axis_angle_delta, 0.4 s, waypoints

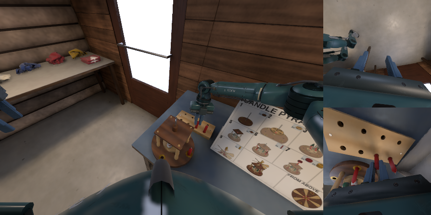R 494 -204 70, -26 4 -97, -12 -99 0, 13. L 327 469 285, 0 -1 -100, 89 45 0, 51. Base. Head 0 43. Camera 112 0 548, 73 0 -69, 0 -100 0

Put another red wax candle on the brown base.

right position: -0.2 0.1 4.0; rotation: -0.01 -0.06 1.00 2.3; gripper: 0.9
left position: 0.0 0.0 0.0
base: 0.0 0.0 0.0
head: 0.1 0.0
